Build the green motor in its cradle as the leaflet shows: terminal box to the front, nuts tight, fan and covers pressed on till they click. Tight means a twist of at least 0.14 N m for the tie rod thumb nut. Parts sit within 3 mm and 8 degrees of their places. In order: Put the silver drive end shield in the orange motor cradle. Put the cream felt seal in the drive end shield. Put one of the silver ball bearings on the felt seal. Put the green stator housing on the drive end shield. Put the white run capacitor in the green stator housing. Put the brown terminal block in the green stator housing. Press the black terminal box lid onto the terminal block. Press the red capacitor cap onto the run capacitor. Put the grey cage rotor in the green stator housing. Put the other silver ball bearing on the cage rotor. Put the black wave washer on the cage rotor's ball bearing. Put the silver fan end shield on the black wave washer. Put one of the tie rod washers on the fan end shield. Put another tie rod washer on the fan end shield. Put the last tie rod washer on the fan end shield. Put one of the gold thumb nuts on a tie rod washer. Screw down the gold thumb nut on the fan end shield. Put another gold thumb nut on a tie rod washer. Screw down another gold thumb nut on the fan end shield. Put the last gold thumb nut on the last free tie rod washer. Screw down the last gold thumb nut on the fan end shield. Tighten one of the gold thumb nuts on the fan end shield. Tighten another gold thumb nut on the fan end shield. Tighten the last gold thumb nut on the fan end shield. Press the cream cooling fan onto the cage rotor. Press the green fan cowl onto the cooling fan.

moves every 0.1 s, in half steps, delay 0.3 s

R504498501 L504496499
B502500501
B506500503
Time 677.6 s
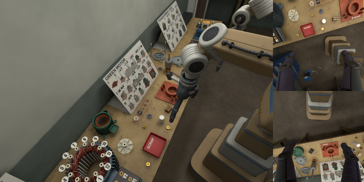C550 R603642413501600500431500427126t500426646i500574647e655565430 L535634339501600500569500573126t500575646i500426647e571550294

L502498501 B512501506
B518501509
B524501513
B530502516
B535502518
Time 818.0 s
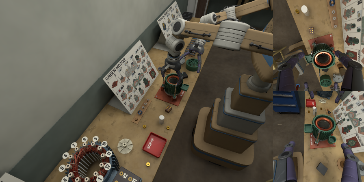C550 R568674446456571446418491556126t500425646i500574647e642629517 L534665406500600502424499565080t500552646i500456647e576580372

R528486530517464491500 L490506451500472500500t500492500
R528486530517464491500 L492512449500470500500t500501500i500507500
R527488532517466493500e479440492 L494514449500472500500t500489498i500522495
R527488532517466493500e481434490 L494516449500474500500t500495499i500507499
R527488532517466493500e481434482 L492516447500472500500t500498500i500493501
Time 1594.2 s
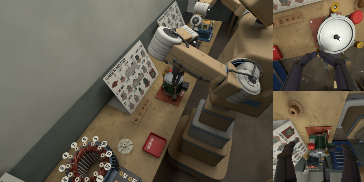C550 R563673461470584455583500444126t500425646i500574647e621595529 L543673408500600500566500575002t500509646i500490647e518579366

L502516496500564500500t500500501
L500516496500556500500
L500514496498564500500e502502508
L500516496498580500500i500504499e504500508
L502516498500584500500i500504500e502500508
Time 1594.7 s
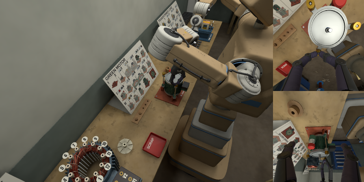C550 R563673461470584455583500444126t500425646i500574647e621595529 L544673407500600500594500534002t500509645i500489647e518578366

L502514498500576500500i500503500
L502512496500552500500
L502510496500532500500
hold
hold
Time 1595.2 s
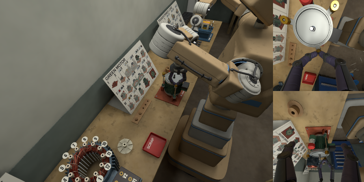C550 R563673461470584455583499444126t500425646i500574647e621595529 L543673407500600500596500471001t500509646i500491647e519576366

L502510496500502500500
hold
Li500503500
hold
hold
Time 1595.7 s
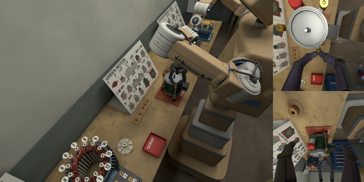C550 R563673461470584455583500444126t500425646i500574647e621595529 L543673407500600500593500463001t500509646i500490647e519576366

hold
hold
hold
Li500502499
hold
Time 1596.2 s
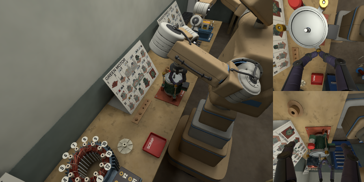C550 R563673461470584455583500444126t500425646i500574647e621595529 L543672407500600500593500463001t500509646i500491647e519576366

hold
hold
hold
Li500503500
hold
hold
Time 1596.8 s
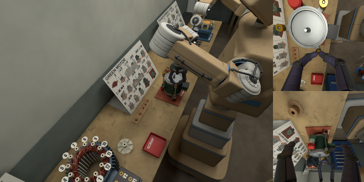C550 R563673461470584455583500444126t500425646i500574647e621595529 L543673407500600500593500462002t500508646i500490647e519576366

hold
hold
hold
hold
hold
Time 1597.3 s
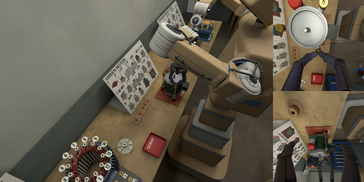C550 R563673461470584455583500444126t500425646i500574647e621595529 L543673407500600500593500463001t500508646i500491647e519576366

hold
hold
hold
hold
hold
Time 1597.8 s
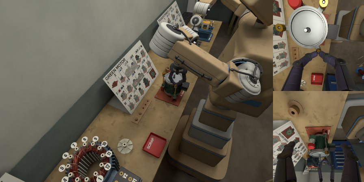C550 R563673461470584455583500444126t500425646i500574647e621595529 L543673407500600500593500462001t500509646i500491647e519576366

hold
hold
hold
hold
hold
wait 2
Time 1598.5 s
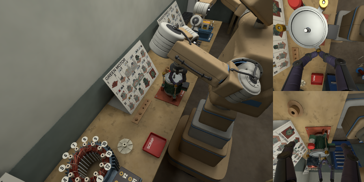C550 R563673461470584455583500444126t500425646i500574647e621595529 L543673407500600500593500462001t500508646i500491647e519576366

hold
hold
hold
hold
hold
hold
